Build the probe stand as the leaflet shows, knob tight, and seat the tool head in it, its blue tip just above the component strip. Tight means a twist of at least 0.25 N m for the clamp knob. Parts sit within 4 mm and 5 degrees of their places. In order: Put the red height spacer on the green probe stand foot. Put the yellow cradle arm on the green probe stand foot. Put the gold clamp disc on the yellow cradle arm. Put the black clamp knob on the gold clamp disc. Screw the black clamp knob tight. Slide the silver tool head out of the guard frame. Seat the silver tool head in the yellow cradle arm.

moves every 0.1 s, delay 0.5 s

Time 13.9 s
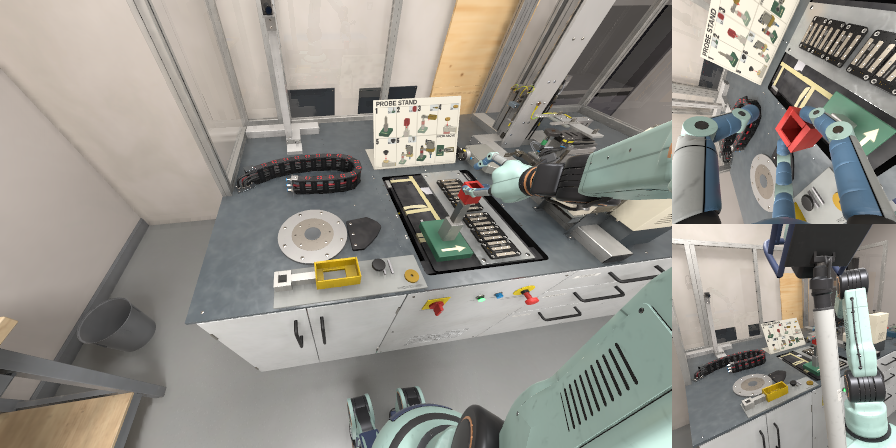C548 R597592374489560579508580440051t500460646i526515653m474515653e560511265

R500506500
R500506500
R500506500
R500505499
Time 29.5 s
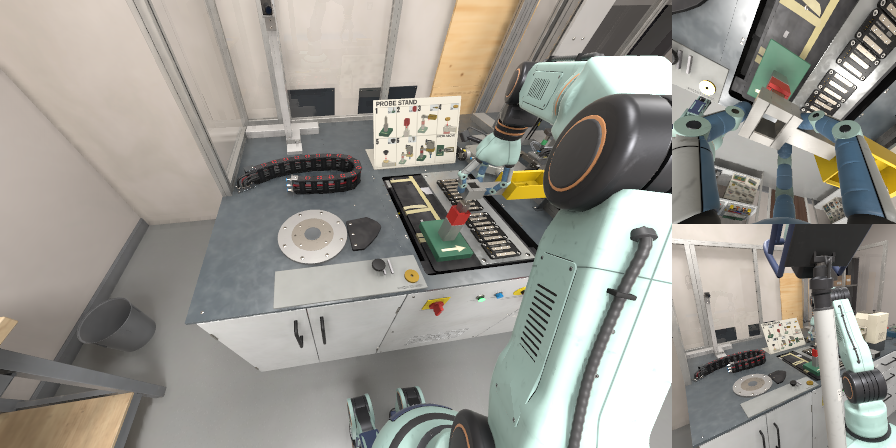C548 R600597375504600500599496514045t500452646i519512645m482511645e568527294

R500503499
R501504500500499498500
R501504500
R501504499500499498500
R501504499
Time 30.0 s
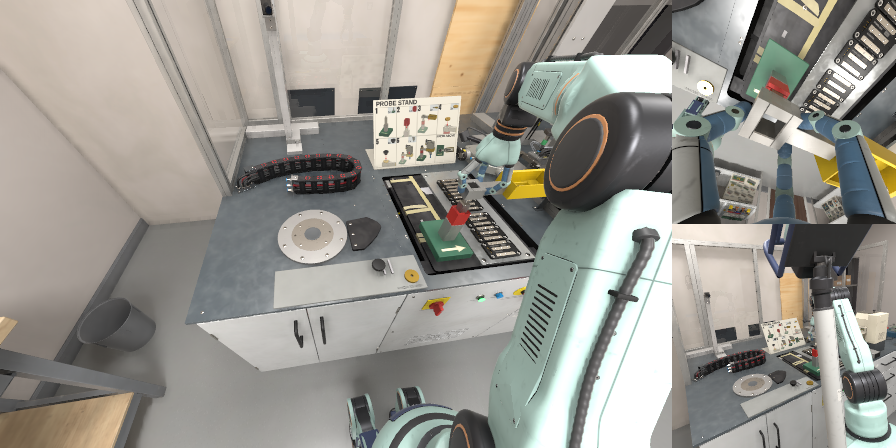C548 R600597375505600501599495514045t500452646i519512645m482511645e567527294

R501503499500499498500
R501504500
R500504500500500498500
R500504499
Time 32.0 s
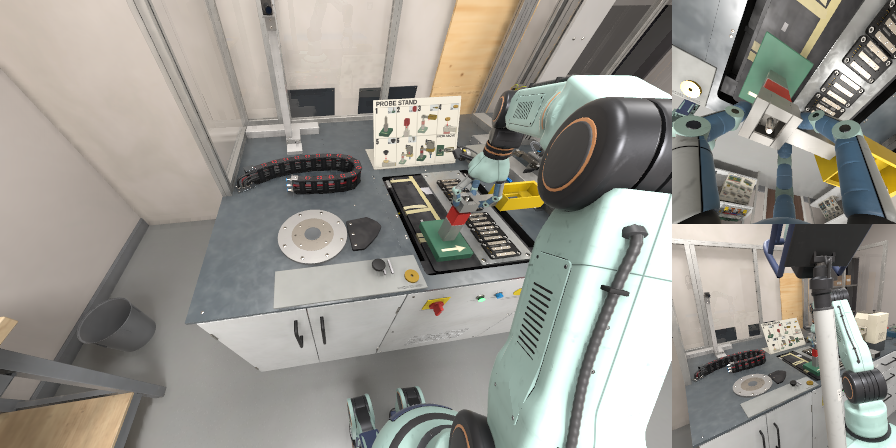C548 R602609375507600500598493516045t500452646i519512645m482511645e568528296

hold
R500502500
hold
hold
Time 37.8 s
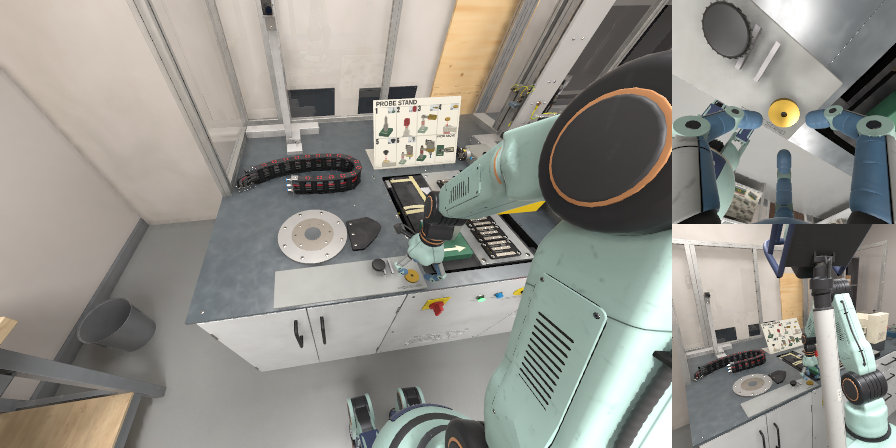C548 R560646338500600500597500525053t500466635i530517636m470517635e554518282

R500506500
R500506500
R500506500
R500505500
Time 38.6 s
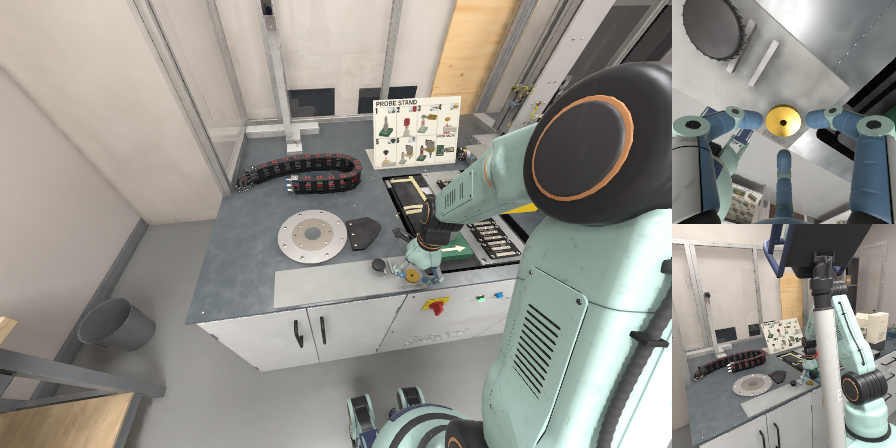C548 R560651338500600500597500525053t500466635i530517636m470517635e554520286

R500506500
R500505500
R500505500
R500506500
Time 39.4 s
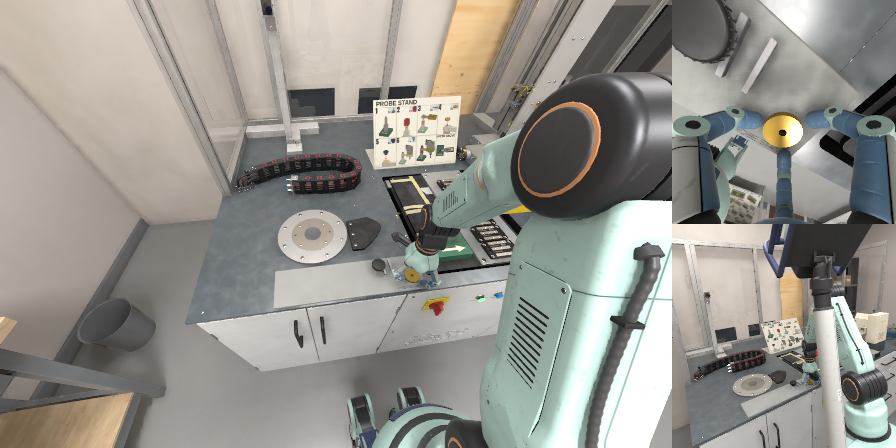C548 R560655338500600500597500525053t500466635i530517635m470517635e554522289

hold
hold
R499500500t500505497i496497497m505497497
hold
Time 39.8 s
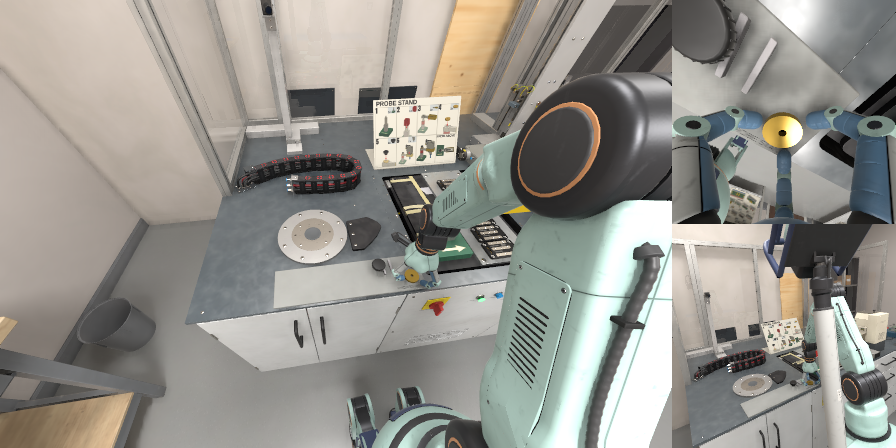C548 R560655338500600500597500525053t500466635i530518635m470518635e554522289

Ri496497498
Ri495497499m505497499
hold
Rt500501500i496498500m504498500
Rt500498501i499499500m501499500
Rt500501500i496498498m504498498
R500501500t500503498i493496497m507496497
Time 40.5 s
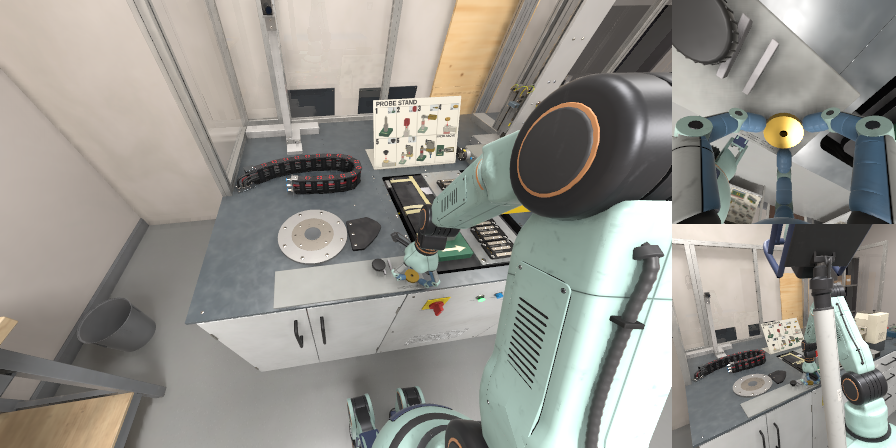C548 R560655338500600500597500525044t500471633i526515633m474515633e554522289

Rt500504498
hold
hold
R500491500
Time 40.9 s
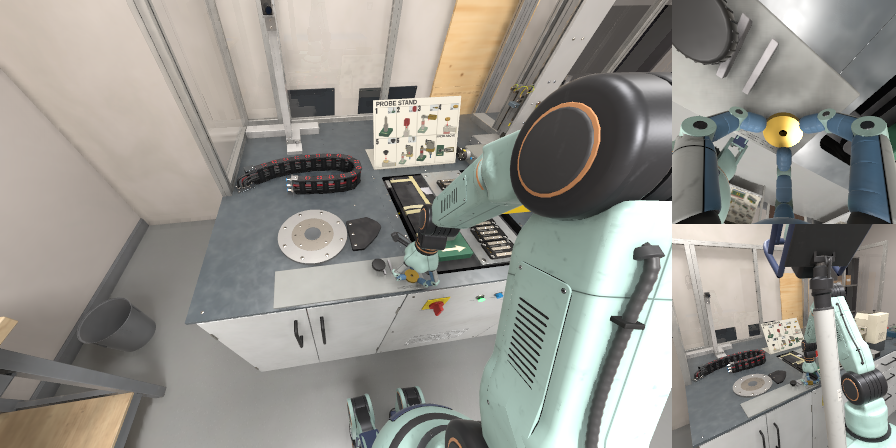C548 R560655338500600500597500525040t500470633i523513633m477513633e554522289

R501480501
R504468505
R508460509t500504498i493496497m507496496
R513455513
R517454516t500505498i492496496m509496496
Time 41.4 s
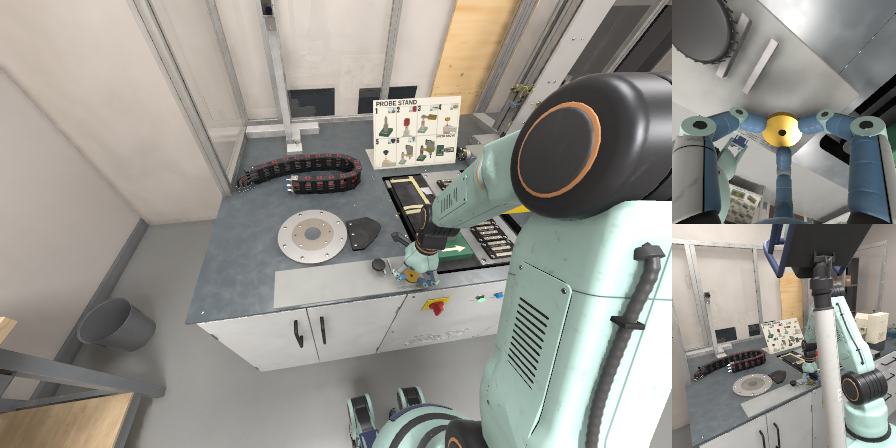C548 R560655338500600500597500525037t500471632i522512632m478513632e554522289

R519453518t500506497i492495495m510496495
R519452519
R518453519t500507497i490494494m512495494
R518454519
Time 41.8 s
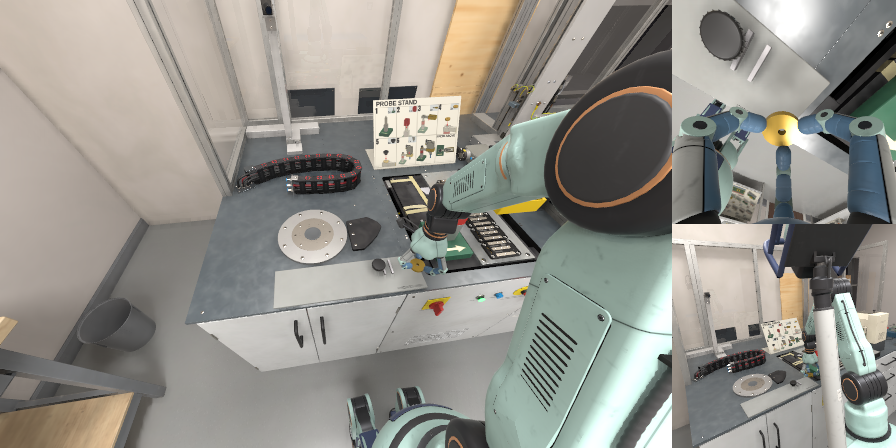C548 R563640341500600500597500525037t500471632i522512633m478512633e554517281

R521457521t500508496i489493493m513494492
R525461525
R531473530t500509496i487492492m514493491
R535487534
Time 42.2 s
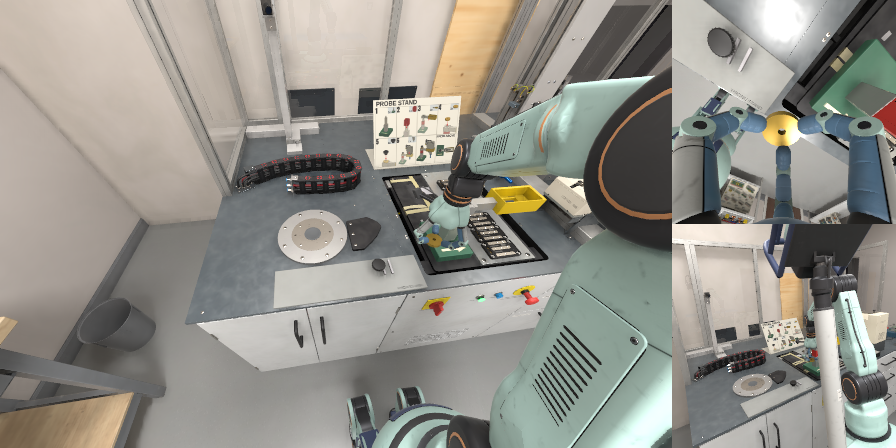C548 R571619348500600500597500525037t500471632i522512633m478512633e555515275

R535499534t500511495i486492491m516493490
R531505530
R522506522t500512494i485491490m517492489
R515505514i484490489m518492488
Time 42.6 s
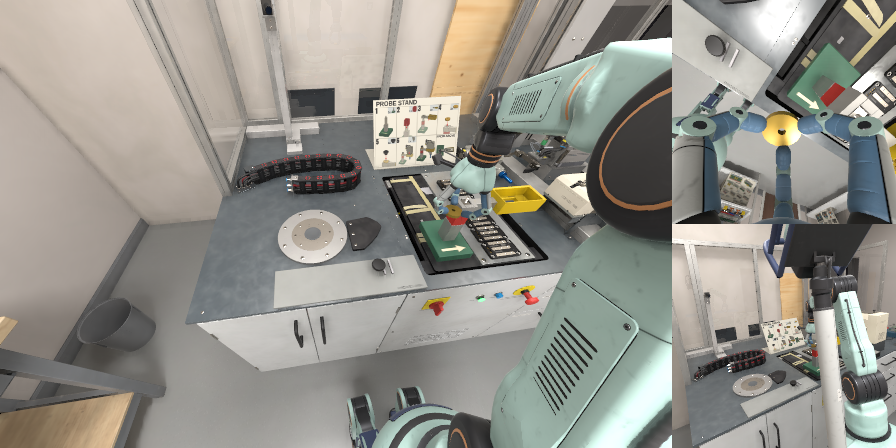C548 R581601358500600500597500525037t500471633i522512633m478512633e558515277

R508503507
Rt500513493i483489488m520491487
hold
R500499500501500500500t500514493i482488487m521490486
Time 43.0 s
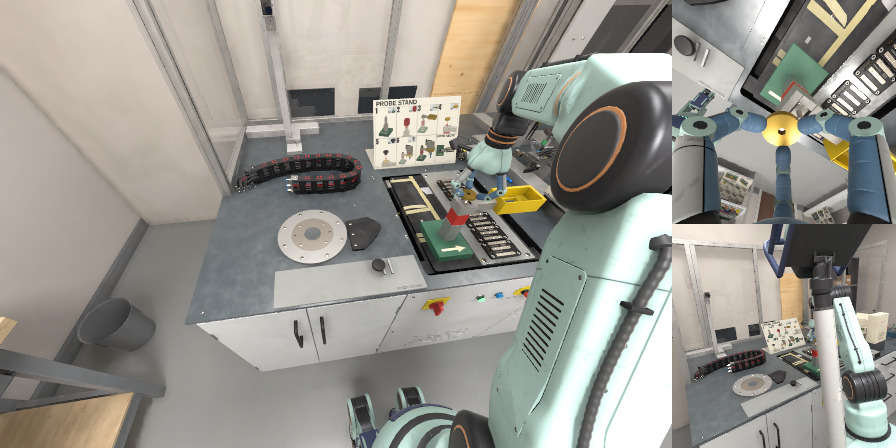C548 R594600371500600499597500525037t500471633i521512633m478512633e565524290

hold
R500500500t500515492i480488486m522490485
Rt500516491i480487485m523489484
hold
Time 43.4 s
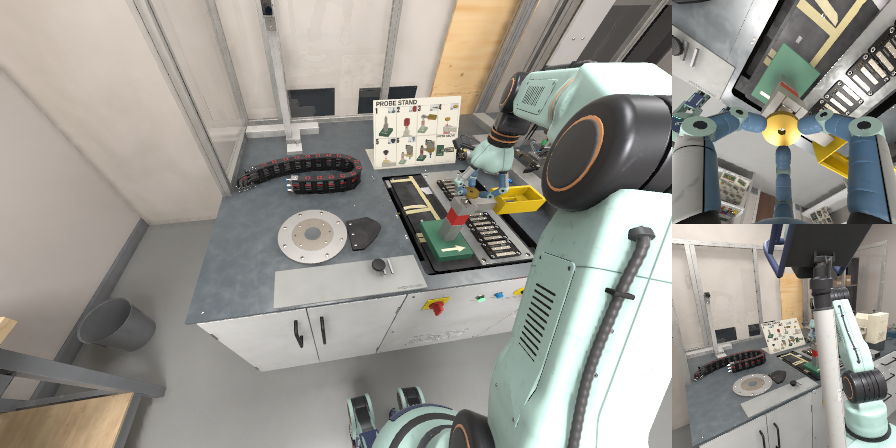C548 R597601374500600499597500525037t500471633i521512633m478512633e568527295

hold
R500501500
R500503500
R500505500
R500506500
R500506500500500501500
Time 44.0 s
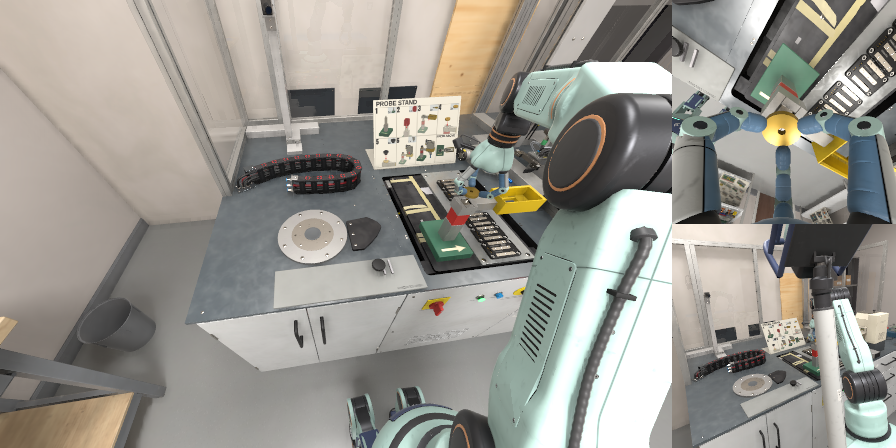C548 R597601374500600500597500525037t500471633i521512633m478512633e568527294

R500505500
R501505500
R500505500
R500505500
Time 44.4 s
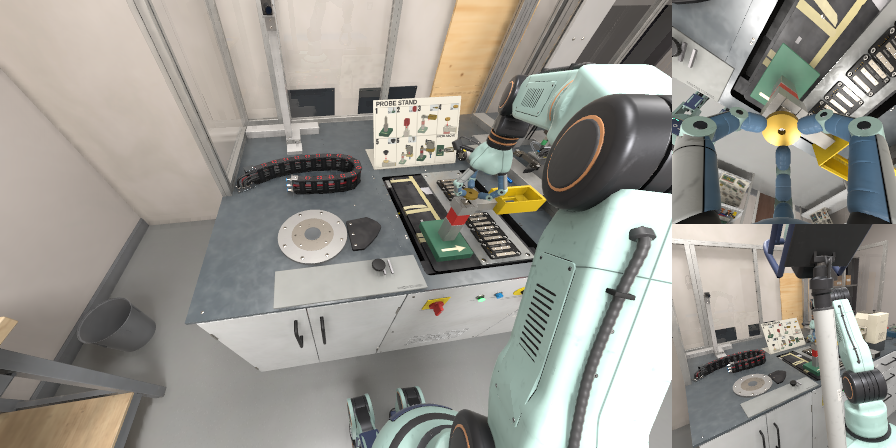C548 R597603374500600500597500525037t500471633i521512633m478512633e568527295

R500505500
R500506500
R500506500
R500505500i480487484m524490483
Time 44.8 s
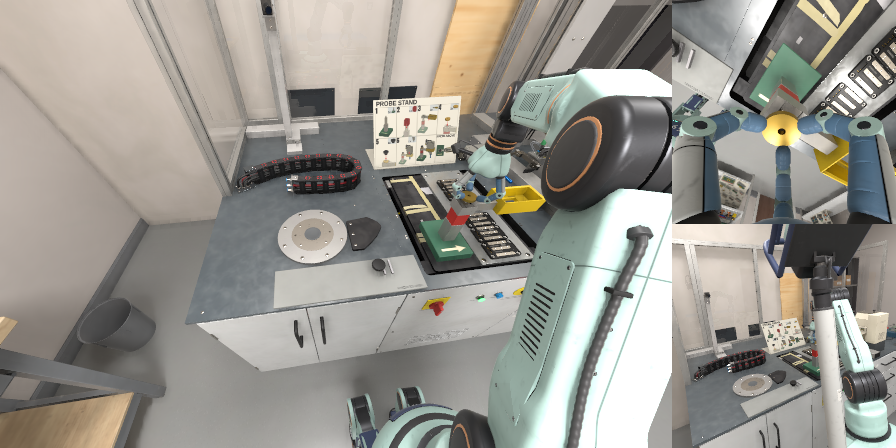C548 R598605375499600500597501525037t500471633i521512633m478512633e568528295

R500505499
hold
R500499500
hold
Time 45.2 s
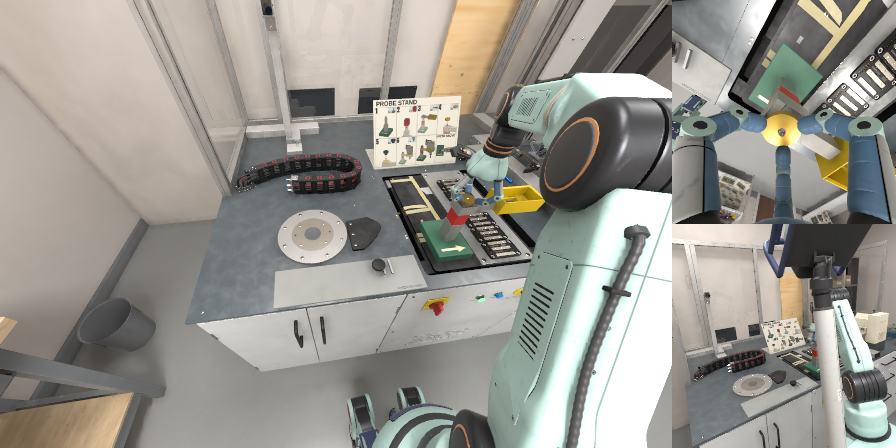C548 R598608375499600500597501525037t500471633i521512633m478512633e568528296

hold
hold
hold
hold
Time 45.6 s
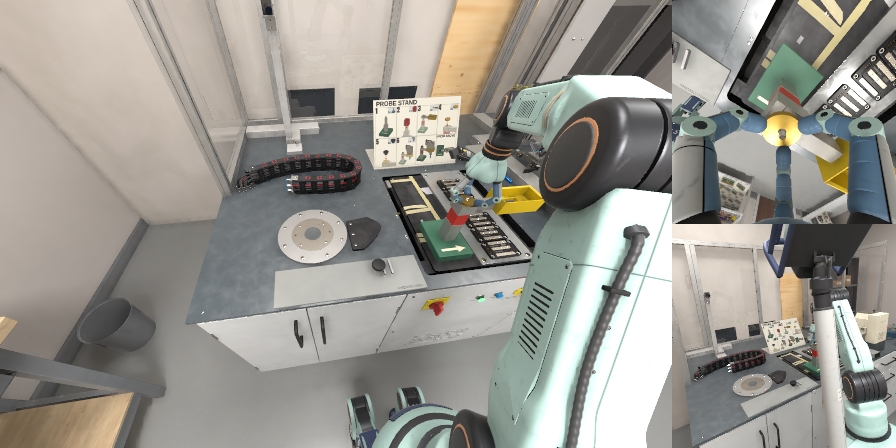C548 R598609375499600500597501525037t500471633i522513633m478512633e568528296

R500500500t500511495i486490491m517493490
Rt500503499i496497498m504498498
Rt500498500i501501500m499501500
Rt500496500i503502500m497502500
Rt500494501i507504500m493504500
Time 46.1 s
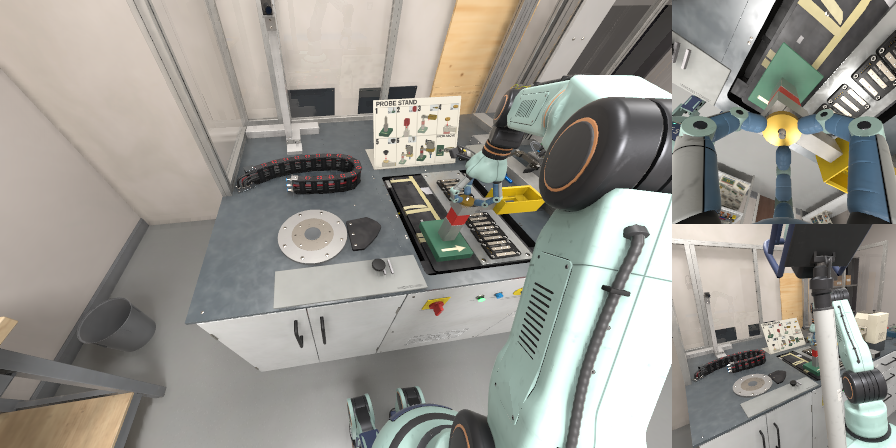C548 R598609375499600500597501525037t500471633i522512633m478512633e568528296

Rt500497501
Rm497502500
Rt500501499i501501500
Rt500501499
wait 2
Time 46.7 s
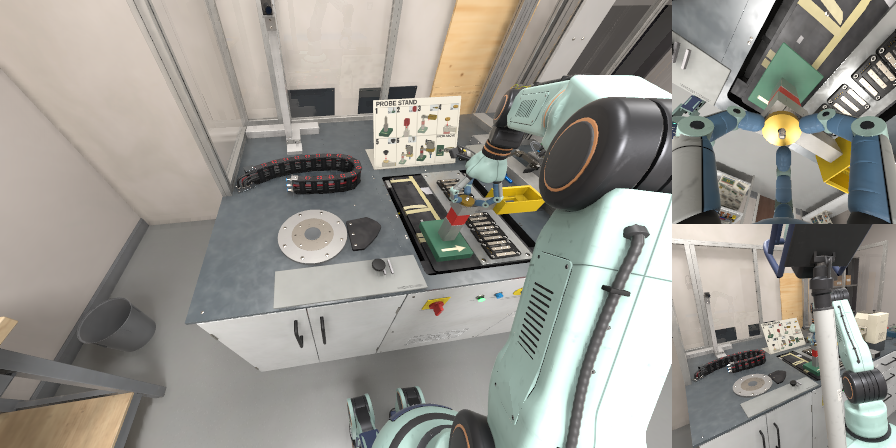C548 R598609375499600500597501525044t500467633i524514633m475514633e568528296

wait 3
R501501500
hold
R500500500
hold
Rt500500501i502501503m498502503
R500491500t500496506i505503507m495503507
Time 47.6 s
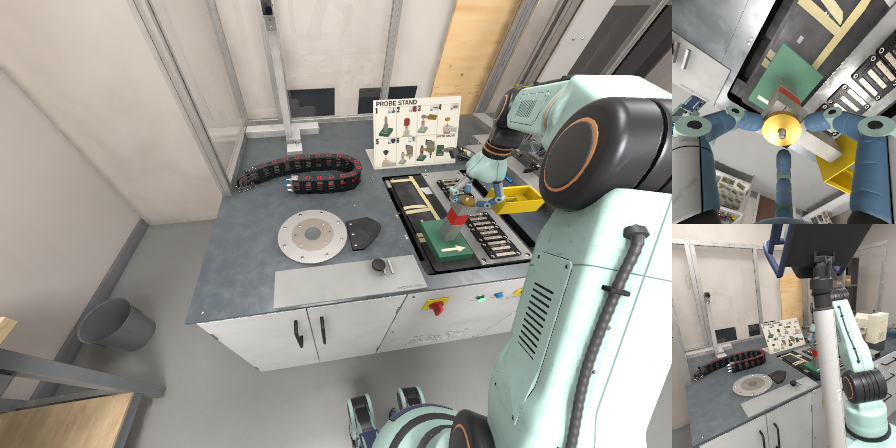C548 R598609375499600500597501525049t500467633i528516633m472516633e568528296

R500479500
R494472496501503502500
R484474491501507505500t500498502
R476484486502511508500
R470497483502514510500t500500499
R469505482502515511500t500500499
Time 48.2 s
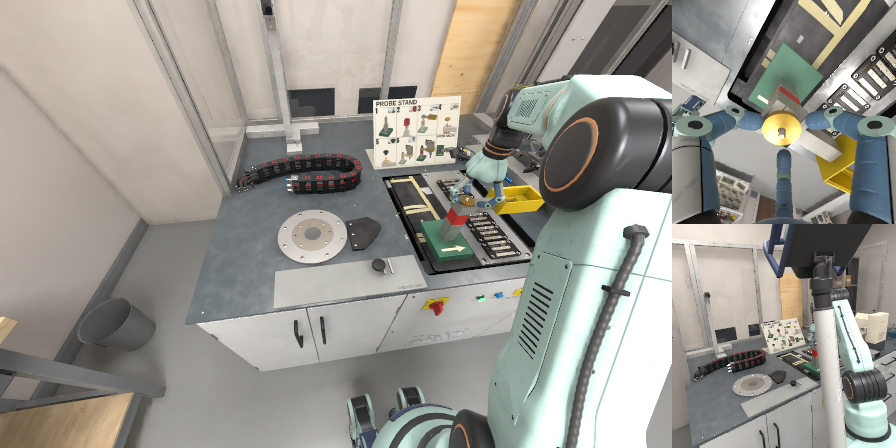C548 R598607374499600500597501525054t500466635i530518636m469518636e568528295

R468507482502516511500t500499500
R468508482502516511500t500499501
R467509481503515511500
R467513481503515511500
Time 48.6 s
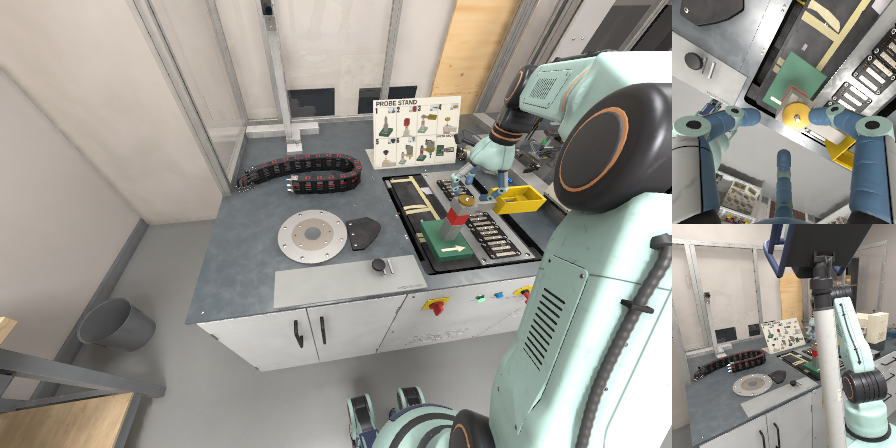C548 R591597371493600503598507516060t500462640i533519640m467519640e566523289

R468516481502515511500
R468521481502515511500
R468525481502515511500
R468528481503515511500
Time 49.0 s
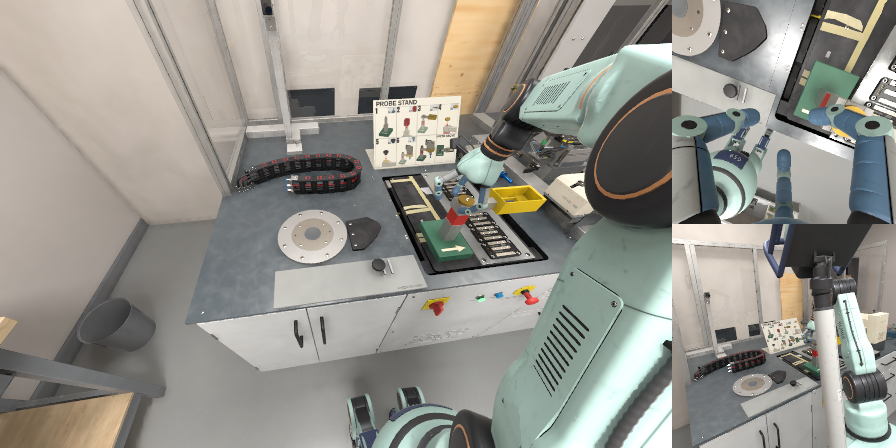C548 R577600364479597509597522494061t500462639i533519640m467519640e561517280

R467529481503515511500
R469528481502514511500
R471527483502514510500
R477523486502511508500
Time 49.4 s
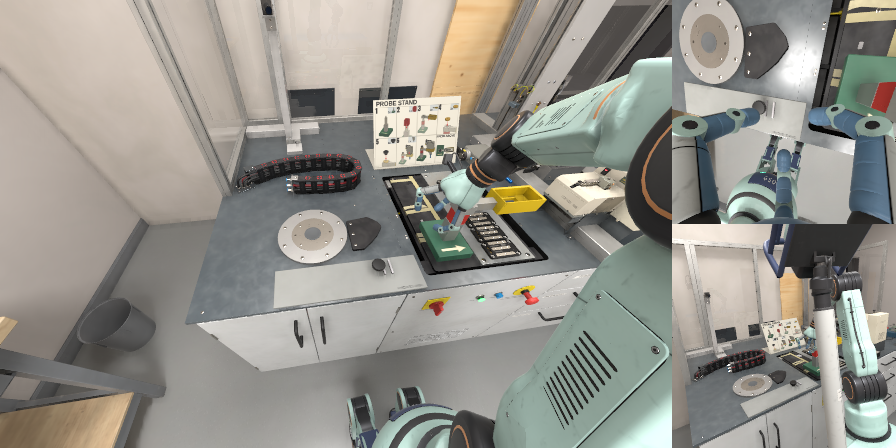C548 R563607356467592520589538474061t500462640i533519640m467519640e557513270

R481519488502509506500
R486513491501507504500
R490509493501505503500
R494505497501502502500
